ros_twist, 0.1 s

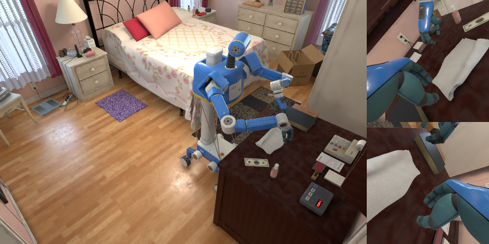R 647 -99 940, 30 -10 -95, 1 100 -10, 34, tips 15 22 124, 21 72 125, 4 71 125. L 481 77 963, 0 0 -100, -95 30 0, 32, tips 15 -23 124, 21 -70 125, 4 -70 125. Base. Camera 1011 -1387 2121, -55 51 -66, 69 72 -2

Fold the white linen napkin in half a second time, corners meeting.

right_twist: {linear: {x: -0.069, y: 0.034, z: 0.024}, angular: {x: 0.22, y: 0.60, z: -0.10}}
right_gripper: {position: 0.034}
right_thumb: {thumb_x: 0.000, thumb_y: 0.000, thumb_z: 0.000}
right_index: {index_x: 0.000, index_y: 0.000, index_z: 0.000}
right_middle: {middle_x: 0.000, middle_y: 0.000, middle_z: 0.000}
left_twist: {linear: {x: 0.000, y: 0.003, z: 0.000}, angular: {x: 0.00, y: 0.00, z: 0.00}}
left_gripper: {position: 0.032}
left_thumb: {thumb_x: 0.000, thumb_y: 0.000, thumb_z: 0.000}
left_index: {index_x: 0.000, index_y: 0.000, index_z: 0.000}
left_middle: {middle_x: 0.000, middle_y: 0.000, middle_z: 0.000}
cmd_vel: {linear: {x: 0.000, y: 0.000}, angular: {z: 0.00}}
